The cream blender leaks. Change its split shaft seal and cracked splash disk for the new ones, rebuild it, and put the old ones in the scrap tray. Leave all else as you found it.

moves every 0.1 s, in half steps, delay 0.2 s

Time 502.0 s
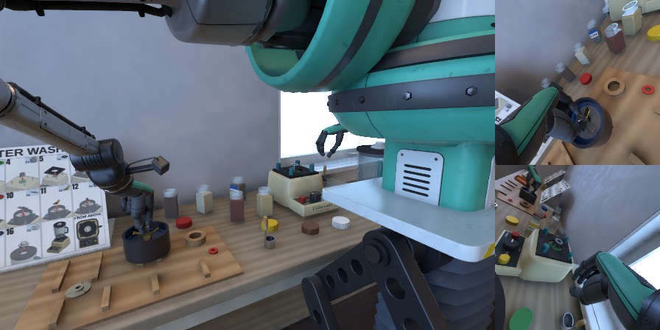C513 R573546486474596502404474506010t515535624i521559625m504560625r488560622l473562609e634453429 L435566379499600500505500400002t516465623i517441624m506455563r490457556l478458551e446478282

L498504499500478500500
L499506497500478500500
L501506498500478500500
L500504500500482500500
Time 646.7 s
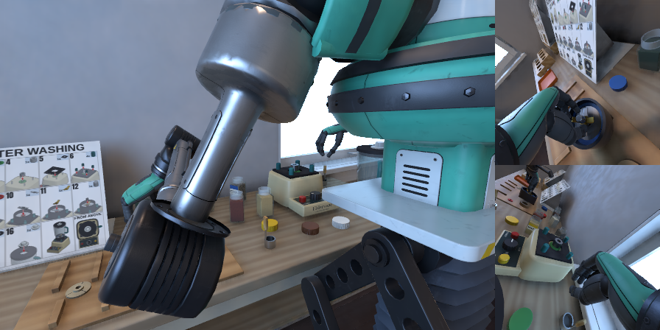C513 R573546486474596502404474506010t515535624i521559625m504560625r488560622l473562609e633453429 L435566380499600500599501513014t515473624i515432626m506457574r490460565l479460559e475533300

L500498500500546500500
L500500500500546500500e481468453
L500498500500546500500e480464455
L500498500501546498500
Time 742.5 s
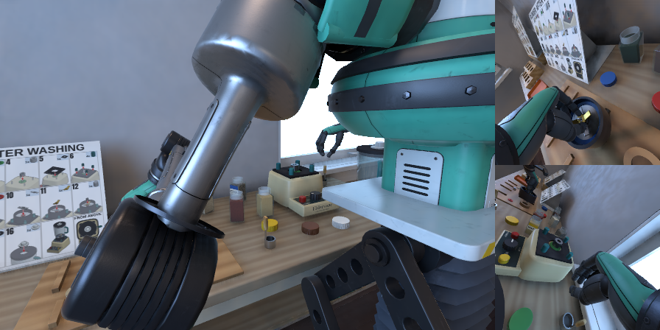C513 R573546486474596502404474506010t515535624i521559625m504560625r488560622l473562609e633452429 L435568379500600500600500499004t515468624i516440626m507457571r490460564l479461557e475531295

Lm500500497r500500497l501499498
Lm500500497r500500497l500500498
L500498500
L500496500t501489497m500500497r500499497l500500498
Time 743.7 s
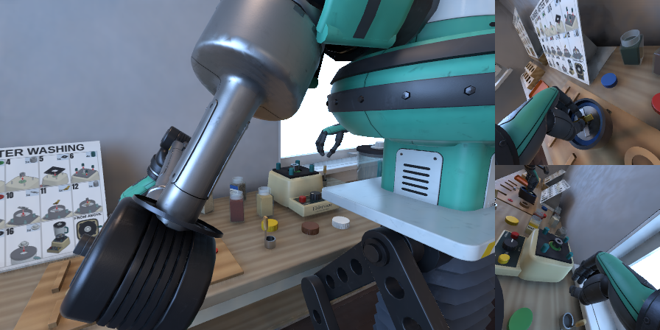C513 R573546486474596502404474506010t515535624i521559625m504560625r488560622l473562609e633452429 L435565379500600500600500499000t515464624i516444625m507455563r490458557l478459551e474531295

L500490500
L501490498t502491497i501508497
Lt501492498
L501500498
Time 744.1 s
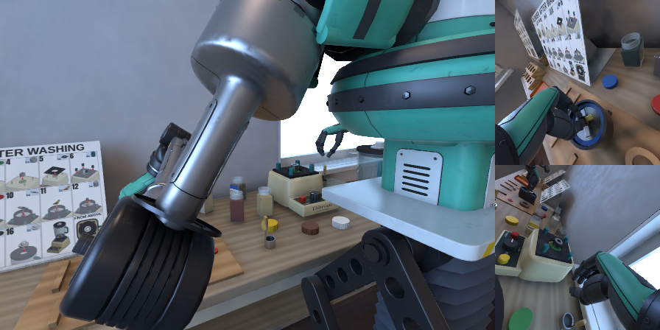C513 R573546486474596502404474506010t515535624i521559625m504560625r488560622l473562609e633452429 L435563379500600500600500499000t515459623i517448624m507455563r490457556l478459551e474531295

L500500500t499504502i499496502m499501512r500502510l501502509
Lt500500502i500499502
Lt500499501
Lt500496500i500504500l500500502
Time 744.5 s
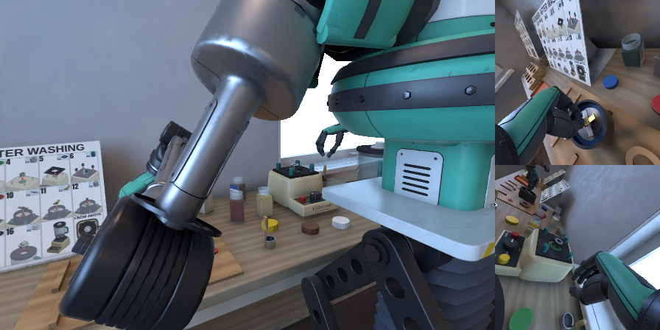C513 R573546486474596502404474506010t515535624i521559625m504560625r488560622l473562609e633452429 L435563379500600500600500499000t515461624i516445625m506457572r490459564l479461558e474531295

Lt500496499i500504499
Lt500492497i501508497m500500498r500500498l500500498
L500498500500504500500t501498499i501502499r500500499
L500498500500510500500t500514501i499486501m500500499l500500499
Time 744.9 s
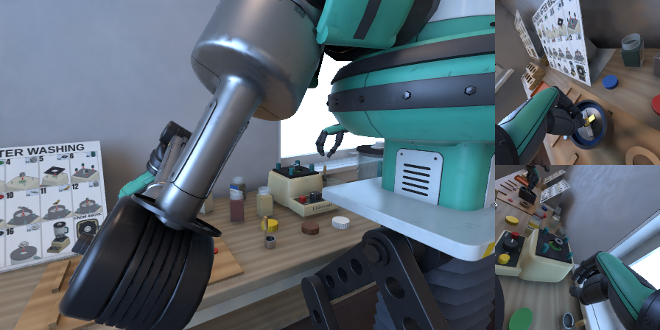C513 R573546486474596502404474506010t515535624i521559625m504560625r488560622l473562609e633452429 L435563379500600500600500499000t515459624i516448625m506456573r490459565l479461559e474531295

L500500500500522500500t500528501i498472501m500500501r500500501l500500501
L498502499500532500500t500529500i498471500r500500502
L498502499500540500500l500500501
L500500500500544500500i500493499m500500501
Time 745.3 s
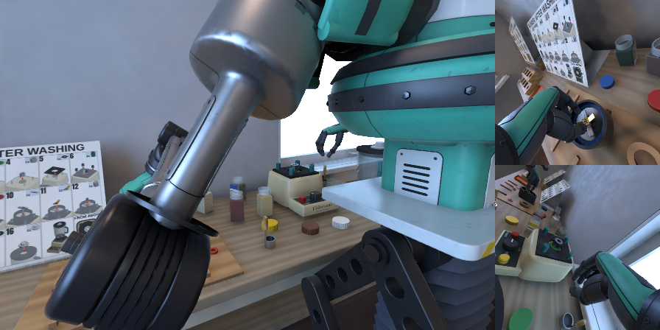C513 R573546486474596502404474506010t515535624i521559625m504560625r488560622l473562609e633452429 L435563379500600500599500485028t515483625i515423627m506456574r490459565l479461559e473529292

L500500500500546500500
L500500500502546501500
L500500500502544501500e486462461
L500500500500544500500
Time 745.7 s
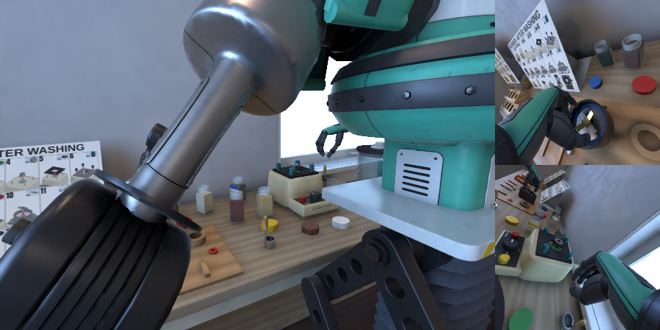C513 R573546486474596502404474506010t515535624i521559625m504560625r488560622l473562609e633452429 L435564379500600500589500455039t515490624i515416626m506456574r490459566l479461559e471523284

L498500499500544500500
L498502499501544498500
L500502500501546498500
L500500500500546500500
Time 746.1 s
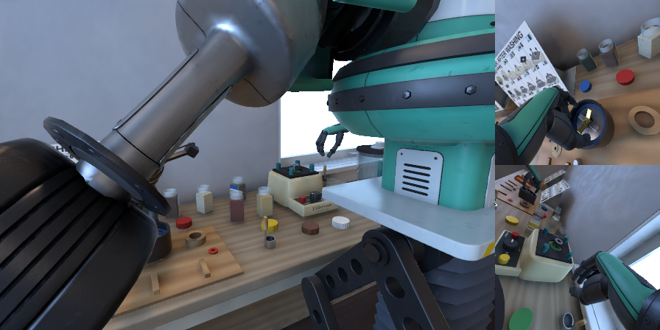C513 R573546486474596502404474506010t515535624i521559625m504560625r488560622l473562609e633452429 L435564379500600500571500430039t515491624i515416626m506456574r490459566l479461559e467515278

L500500500500544500500
L500502500500544500500
L500502500501544498500
L498502499501544498500
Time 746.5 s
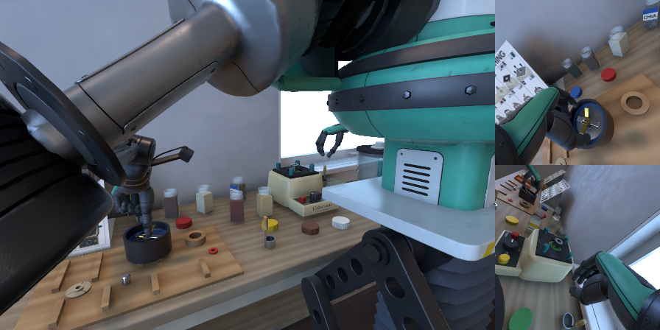C513 R573546486474596502404474506010t515535624i521559625m504560625r488560622l473562609e633452429 L435564379499600500545500411039t515491624i515416626m506456574r490459566l479461559e463507275

L498500499500546500500
L498500499500546500500
L500502500500544500500
L500502500500542500500
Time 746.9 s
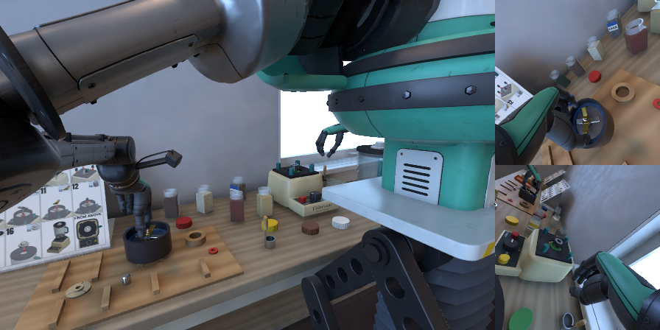C513 R573546486474596502404474506010t515535624i521559625m504560625r488560622l473562609e633452429 L435565379500600500515500401039t515491624i515416626m506456574r490459566l479461559e457499275

L500500500500534500500
L500498500501524498500
L501498498501512498500
L501500498500506500500
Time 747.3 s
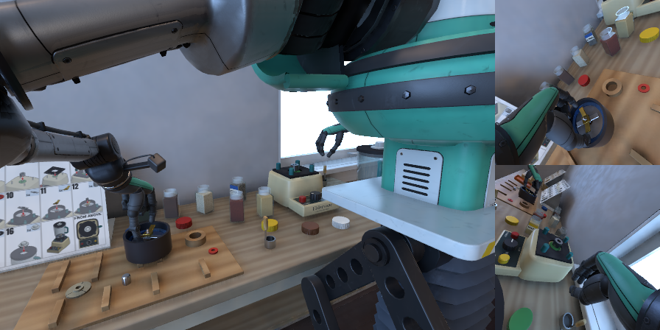C513 R573546486474596502404474506010t515535624i521559625m504560625r488560622l473562609e633452429 L435565379500600500491500400039t515491624i515416626m506456574r490459566l479461559e454495278

hold
hold
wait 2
L500502500e496492502
L502502501
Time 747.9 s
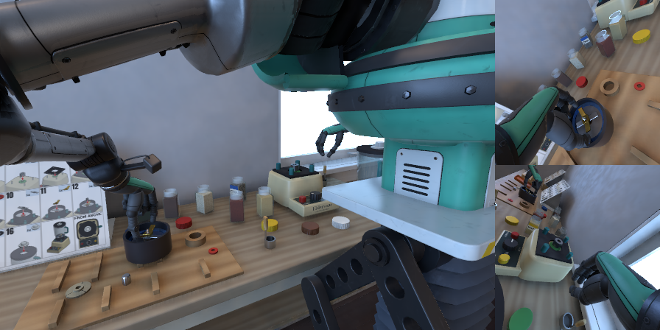C513 R573546486474596502404474506010t515535624i521559625m504560625r488560622l473562609e633452429 L435565379500600500488500401039t515491624i515416626m506456574r490459566l479461559e454495278

L504502501
L504504501
L504506501
hold
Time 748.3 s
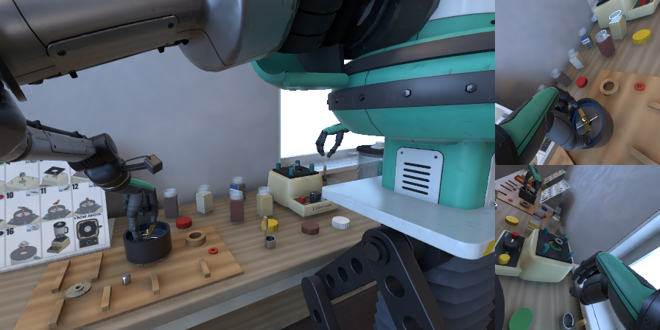C513 R573546486474596502404474506010t515535624i521559625m504560625r488560622l473562609e633452429 L436565379500600500488500401039t515491624i515416626m506456574r490459566l479461559e453494278

L500504500
L500504500
L500504500
L500502500
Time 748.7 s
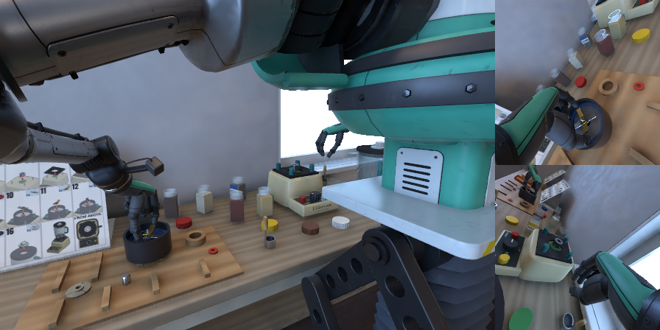C513 R573546486474596502404474506010t515535624i521559625m504560625r488560622l473562609e633452429 L436567379500600500488500401039t515491624i515416626m506456574r490459566l479461559e453494278

L502504501
hold
L500504500
hold
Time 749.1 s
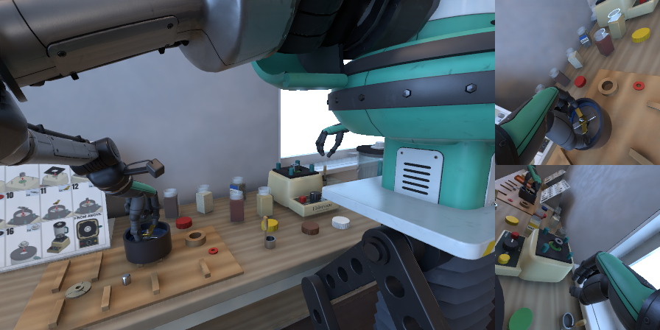C513 R573546486474596502404474506010t515535624i521559625m504560625r488560622l473562609e633452429 L436567379500600500488500401039t515491624i515416626m506456574r490459566l479461559e453494279

hold
hold
Lt500496500i500503500
Lt500495500i500504500
Lt500499500i500505500
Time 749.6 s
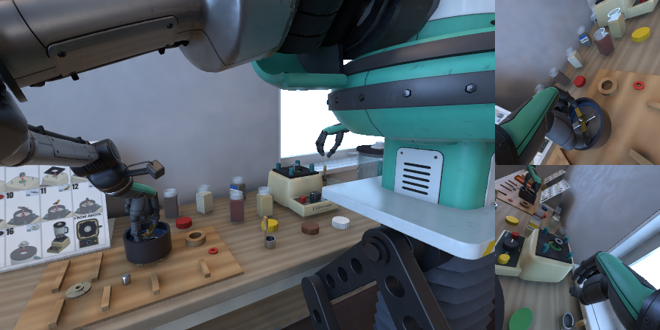C513 R573546486474596502404474506010t515535624i521559625m504560625r488560622l473562609e633452429 L436568379500600500488500401038t515490624i515417626m506456574r490459566l479461559e453494279

Li500501500
Lt500495500i500504500m500500499r500500499
Lt501491499i501507499m500500497r500500497l500500497
hold
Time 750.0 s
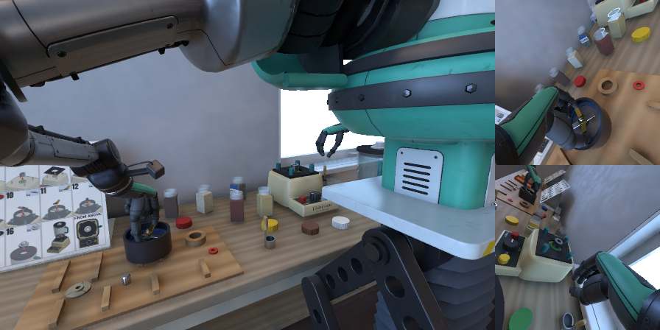C513 R573546486474596502404474506010t515535624i521559625m504560625r488560622l473562609e633452429 L436568379500600500488500401036t515489624i515419626m506456574r490459566l479461559e453494279

Li501507499m500500497r500500497l501500497
Lt500492500m501500497r500500497l501499498
Lm501500497r500500497l501499498
Lm500500497r500500497l500500498
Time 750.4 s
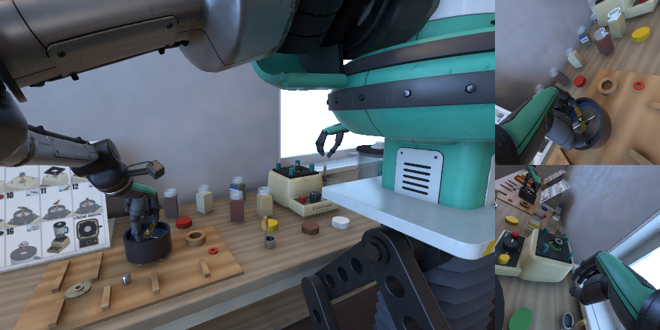C513 R573546486474596502404474506010t515535624i521559625m504560625r488560622l473562609e633452429 L436568379500600500488500401035t515488624i515420625m506456570r490459562l479460556e453494279

hold
Lm500500497r500499498l500499498
hold
hold
L501498498m500499499r500499499
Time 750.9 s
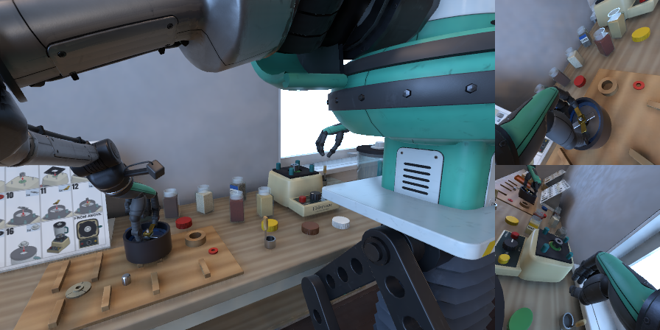C513 R573546486474596502404474506010t515535624i521559625m504560625r488560622l473562609e633452429 L436568379500600500488500401035t515488625i515420625m506456566r490459559l479459553e453494279

L501496498
L500494500
L500492500
L500492500
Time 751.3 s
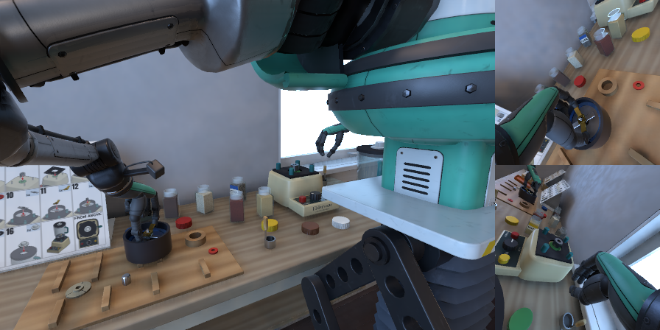C513 R573546486474596502404474506010t515535624i521559625m504560625r488560622l473562609e633452429 L436567379500600500488500401035t515488625i515420625m507455565r490458558l479459552e453495278

L500492500
L500492500
L500492500
L501492498
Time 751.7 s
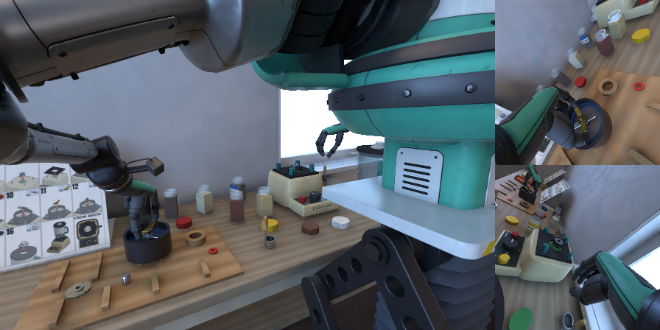C513 R573546486474596502404474506010t515535624i521559625m504560625r488560622l473562609e633452429 L436566379500600500488500401035t515488625i515420625m507455565r490458558l479459552e453495278

L500492500
L500492500
L500492500
L500494500
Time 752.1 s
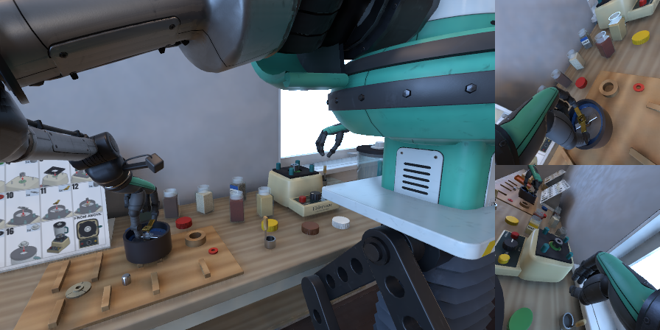C513 R573546486474596502404474506010t515535624i521559625m504560625r488560622l473562609e633452429 L436564379500600500488500401035t515487625i515420625m507455565r490458558l479459552e453495278

L500496500
L500496500
hold
hold
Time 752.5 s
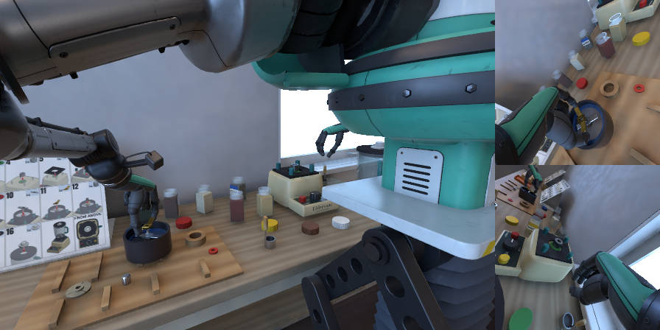C513 R573546486474596502404474506010t515535624i521559625m504560625r488560622l473562609e633452429 L436563379500600500488500401035t515487625i515420625m507455565r490458558l479459552e453495277

hold
L504498498
L510498492
L519496484
L526494477
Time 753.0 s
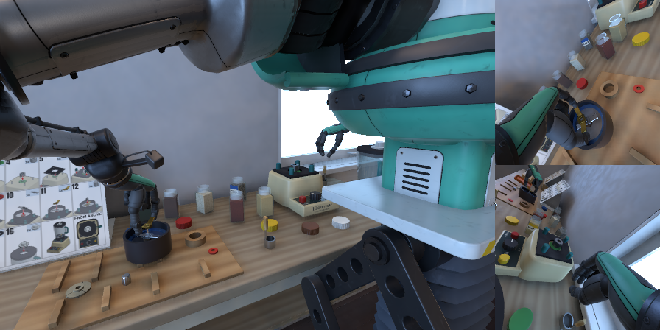C513 R573546486474596502404474506010t515535624i521559625m504560625r488560622l473562609e633452429 L437563378500600500488500401035t515487625i515420625m507455565r490458558l479459552e454495277

L535496471e537520467
L540500467e548532465
L543504466e557540466
L543506466e560540469
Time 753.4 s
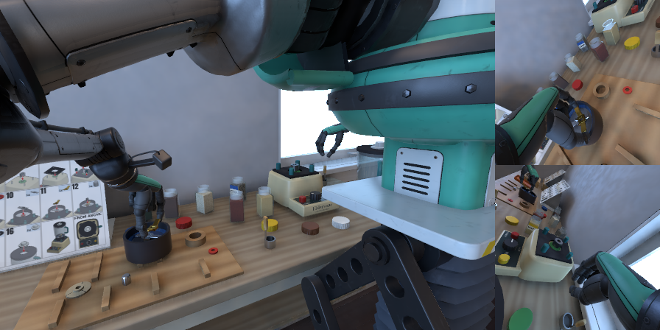C513 R573546486474596502404474506010t515535624i521559625m504560625r488560622l473562609e633452429 L443562373500600500489500401035t515487625i515420625m507455565r490458558l479459552e462499270

L542508468e563536473
L540516470t502493499i500507500e562532477
L537524474e551520482
L531536476498500499500
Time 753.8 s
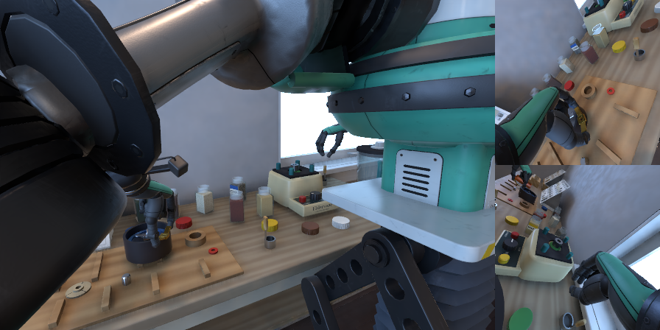C513 R573546486474596502404474506010t515535624i521559625m504560625r488560622l473562609e633452429 L452564366499600500489500401035t515487625i515420625m507455565r490458558l479459552e474506265

L526542479
L519544484
L515542489t499493500
L509538494
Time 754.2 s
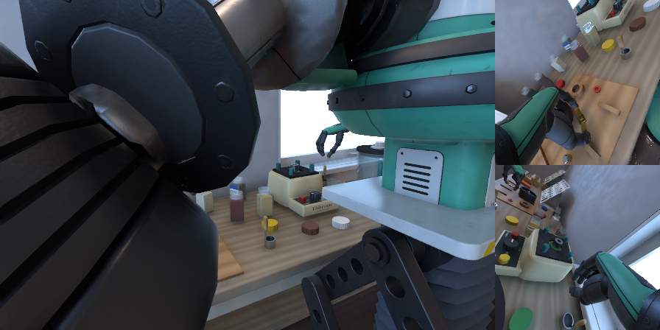C513 R573546486474596502404474506010t515535624i521559625m504560625r488560622l473562609e633452429 L457573362500600500489500401035t517487624i515420625m507455565r490458558l479459552e481508262

L504528498
L498518499
L500508500
hold
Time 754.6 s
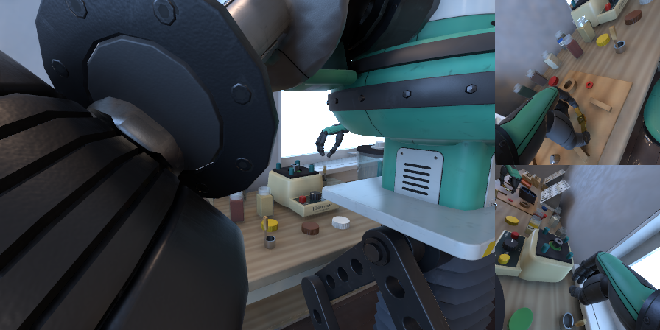C513 R573546486474596502404474506010t515535624i521559625m504560625r488560622l473562609e633452429 L458579361500600500489500401035t516488625i515420625m507455565r490458558l479459552e482509262

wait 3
L500500500
L500502500
L498504499
L498504499
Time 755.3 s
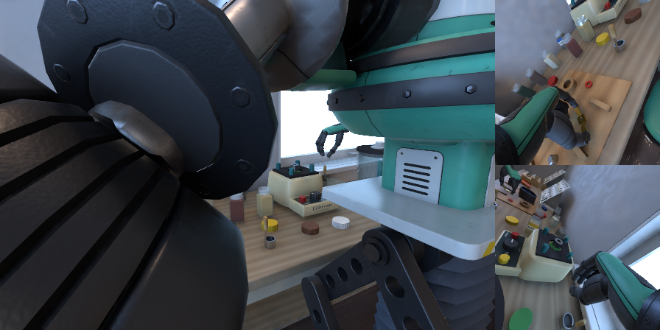C513 R573546486474596502404474506010t515535624i521559625m504560625r488560622l473562609e633452429 L458579362500600500489500401035t516488625i515420625m507455565r490458558l479459552e482509263

L500504500
L499504502
hold
L500502500
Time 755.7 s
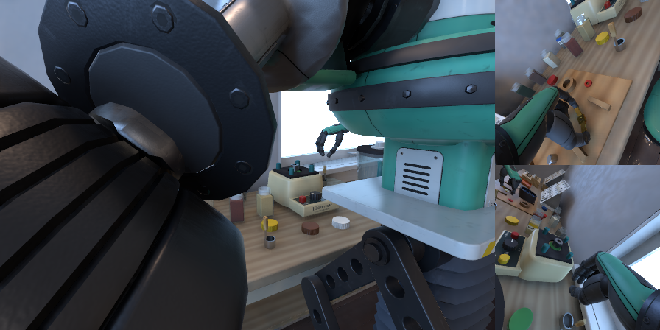C513 R573546486474596502404474506010t515535624i521559625m504560625r488560622l473562609e633452429 L458580361500600500489500401035t516488625i515420625m507455565r490458558l479459552e481510263

L501504498
L501504498
L500504500
L500504500
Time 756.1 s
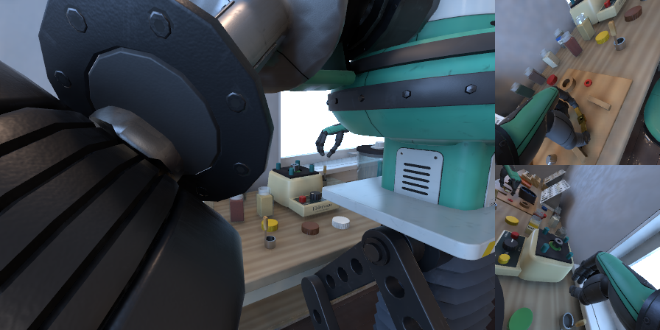C513 R573546486474596502404474506010t515535624i521559625m504560625r488560622l473562609e633452429 L458581361500600500489500401035t516488625i515420625m507455565r490458558l479459552e482510263

L500500500
hold
hold
hold
Lt499492499
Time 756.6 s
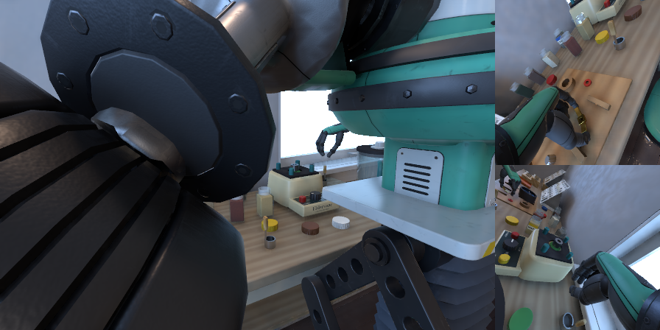C513 R573546486474596502404474506010t515535624i521559625m504560625r488560622l473562609e633452429 L458581362500600500489500401035t515488625i515420625m507455565r490458558l479459552e482510263

hold
Lt499493499
Lt500497500i500503500
L498498499t501500500i500499500
Lt501501500
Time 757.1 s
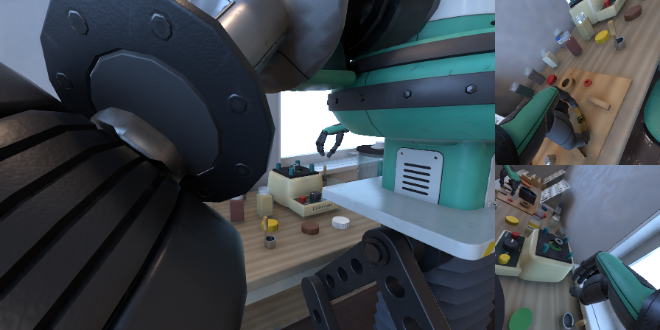C513 R573546486474596502404474506010t515535624i521559625m504560625r488560622l473562609e633452429 L458581362500600500489500401035t514488624i515420625m507455565r490458558l479459552e481510263

Lt501502500i500499500
Lt500502500i500498500
Lt500503500i500497500
Lt500503500i500496500m500500501r500500501l500500501
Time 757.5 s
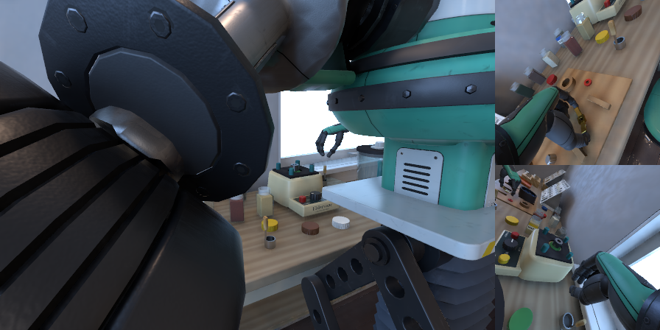C513 R573546486474596502404474506010t515535624i521559625m504560625r488560622l473562609e633452429 L458581361500600500489500401038t515490624i515418625m507455565r490458558l479459552e481510263

Lm500501505r500501504l500502502
Lt500501500m500501507r500501505l501503503
Lr500501505l501502503
Lm500500504r500501503l500500502
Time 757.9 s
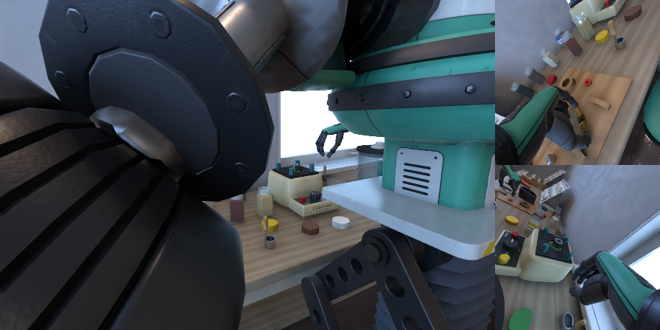C513 R573546486474596502404474506010t515535624i521559625m504560625r488560622l473562609e633452429 L458581361500600500489500401043t515493624i515414626m507456569r490459562l479461554e481510263

Lr500500502l500500502
Lm500500502r500500502l500500502
hold
Ll500500501
Ll500500501
hold
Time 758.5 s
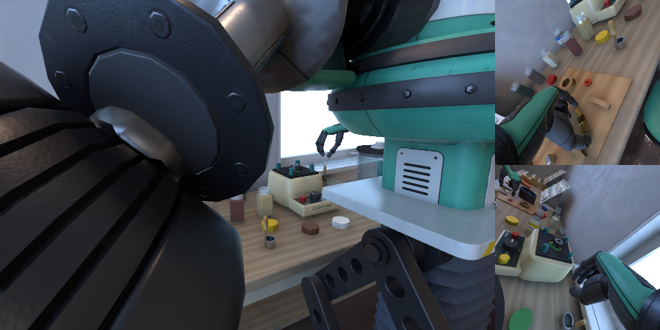C513 R573546486474596502404474506010t515535624i521559625m504560625r488560622l473562609e633452429 L458581361500600500489500401043t515493624i515414626m506456574r490459566l479462559e481510263

L500498500l500499501
L500492500
L500486500
L500480500
L500478500
L501480498
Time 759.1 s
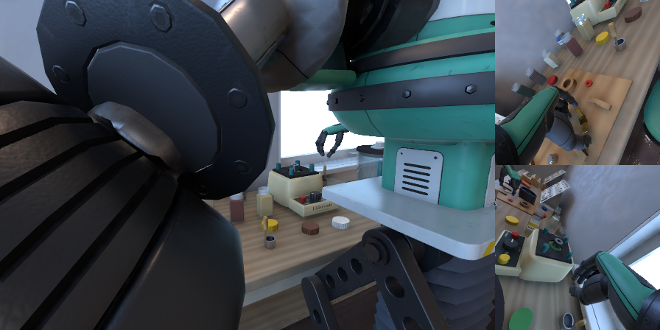C513 R573546486474596502404474506010t515535624i521559625m504560625r488560622l473562609e633452429 L458578361500600500489500401043t515493624i515414626m506456574r490459566l479461559e481509262

L503484499
hold
hold
hold
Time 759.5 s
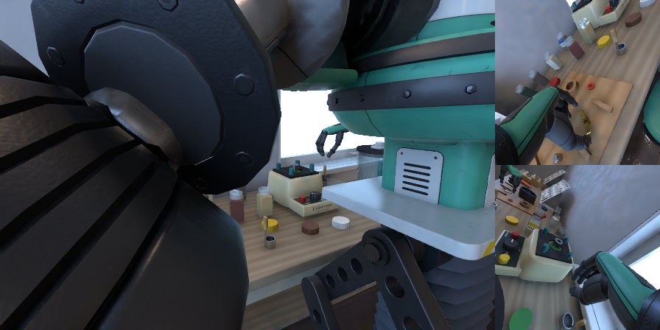C513 R573546486474596502404474506010t515535624i521559625m504560625r488560622l473562609e633452429 L458575361500600500489500401043t515493624i515414626m506456574r490459566l479461559e482508262

L496496502t500497500i500503500
L495490504t500491500i500508500
L490478508t500488500i500512500
L488468511t500489500i500512500
L481462514t500491500i500511500
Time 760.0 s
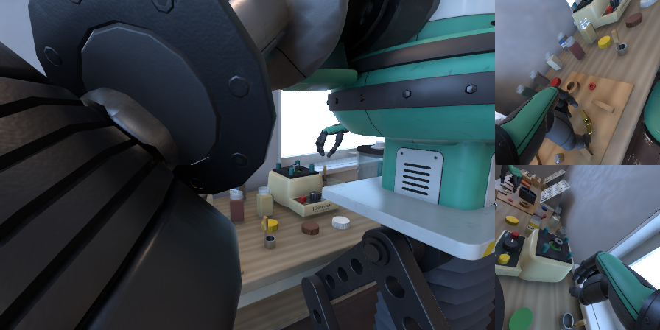C513 R573546486474596502404474506010t515535624i521559625m504560625r488560622l473562609e633452429 L458574362500600500489500401034t515487624i515420626m506456574r490459566l479461559e481508262

L478460514t500492500i500506500
L472462520t500501500
L466470525t500496499i501508498m500500498r500500498l500500498
L460480530500502500500t500497500i500502500m499500500r499500500l500501500
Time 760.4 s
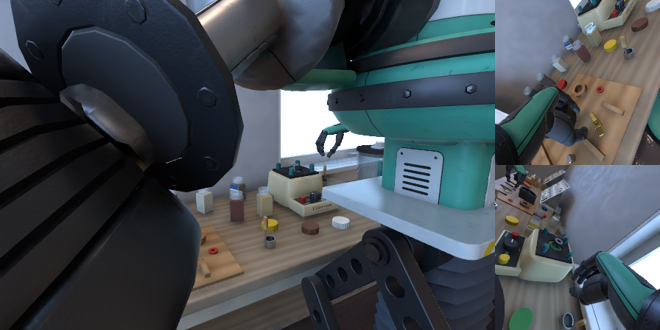C513 R573546486474596502404474506010t515535624i521559625m504560625r488560622l473562609e633452429 L454566365500600500489500401017t515476624i515431626m507456574r490459566l479461559e476507264

L458486532t500497500i500503500l500501500
L458490532500502500500t500500501i500497501m500500501r500500501l500500501
L458494532t500499500
L458498532t500499500
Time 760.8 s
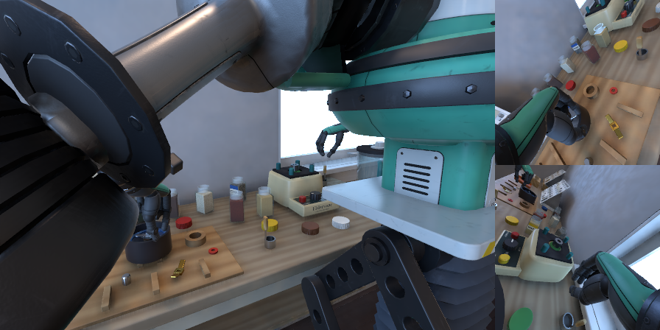C513 R573546486474596502404474506010t515535624i521559625m504560625r488560622l473562609e633452429 L446563371500600500488500401013t515474624i515435625m506457574r490460566l479462559e468507270

L461504532
L469516524
L480526515
L493526507
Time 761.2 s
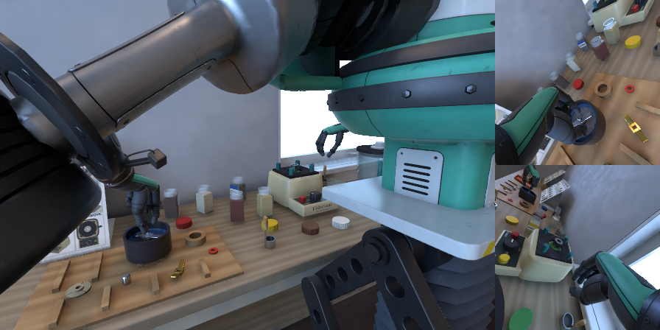C513 R573546486474596502404474506010t515535624i521559625m504560625r488560622l473562609e633452429 L437563377500600500487500401013t515473624i516433626m506456574r490460566l479461559e461507277

L498516503
L500508500
hold
hold
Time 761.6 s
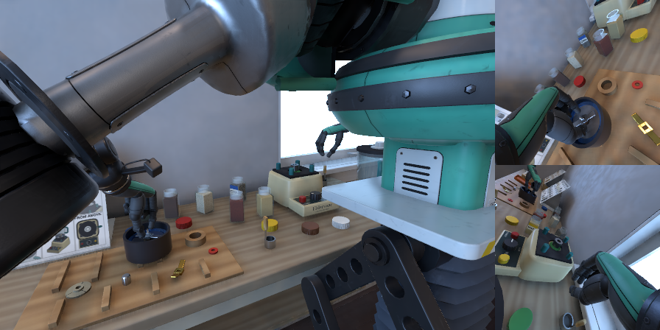C513 R573546486474596502404474506010t515535624i521559625m504560625r488560622l473562609e633452429 L436567379500600500487500401013t515473624i516433626m506456574r490460566l479461559e460508278

hold
L500500500t500498499i500503499
L502502501t500494498i500507498m500500499r500500499l500500499
Lt500499500i500501500m500500501r500501500l501500500
L502502501t500497500i500503500m500500499r500500499l500500499
L502504501t500496499i500504499m500500497r500500497l500500497
